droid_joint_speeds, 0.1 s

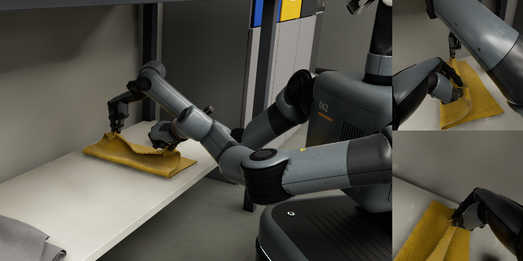R joints 20 32 30 95 13 -90 32, 542 -592 80, 16 16 -97, 63 -78 -2, 0, tips 15 38 125, 24 50 125, 6 45 63, -14 43 56. L joints 78 -5 -80 76 37 -35 80, 410 -420 74, -21 -49 -84, -72 67 -21, 0, tips 17 -38 122, 24 -55 123, 6 -45 63, -14 -42 56. Torso joints 10. Camera 706 784 568, -29 -90 -33, -96 29 5

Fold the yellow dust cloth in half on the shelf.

[-0.23, -0.10, 0.21, 0.02, 0.14, 0.23, -0.13, 1.00, 0.000, 0.000, 0.000, 0.000, 0.000, 0.000, 0.000, 0.000, 0.000, 0.000, 0.000, 0.000, -0.02, -0.20, -0.30, -0.25, -0.45, 0.24, 0.52, 1.00, 0.000, 0.000, 0.000, 0.000, 0.000, 0.000, 0.000, 0.000, 0.000, 0.000, 0.000, 0.000, 0.003]
